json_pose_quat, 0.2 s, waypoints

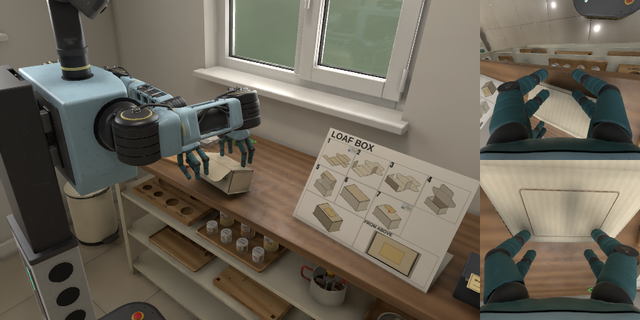R 538 -2 98, 1 1 -100, -7 100 1, 88, tips 18 -51 131, 19 53 130, -19 48 132, -19 -48 132. L 364 -5 98, 8 -40 -91, -6 91 -41, 34, tips 18 25 131, 19 -25 131, -19 -25 131, -19 28 132. Base. Camera -220 -857 718, 59 65 -48, 75 -66 2
{"right": {"position": [0.538, -0.002, 0.098], "rotation": [0.003, -0.033, 0.999, 0.006], "gripper": 0.088, "thumb": [0.018, -0.051, 0.131], "index": [0.019, 0.053, 0.130], "middle": [-0.019, 0.048, 0.132], "ring": [-0.019, -0.048, 0.132]}, "left": {"position": [0.364, -0.005, 0.098], "rotation": [0.033, -0.036, 0.977, -0.208], "gripper": 0.034, "thumb": [0.018, 0.025, 0.131], "index": [0.019, -0.025, 0.131], "middle": [-0.019, -0.025, 0.131], "ring": [-0.019, 0.028, 0.132]}, "base": [0.000, 0.000, 0.000]}

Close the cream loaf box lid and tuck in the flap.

{"right": {"position": [0.535, -0.003, 0.091], "rotation": [0.002, -0.031, 1.000, 0.000], "gripper": 0.073, "thumb": [0.021, -0.046, 0.132], "index": [0.019, 0.043, 0.132], "ring": [-0.019, -0.049, 0.132]}, "left": {"position": [0.364, -0.004, 0.096], "rotation": [0.039, -0.024, 0.977, -0.206], "middle": [-0.019, -0.024, 0.131], "ring": [-0.019, 0.022, 0.131]}}
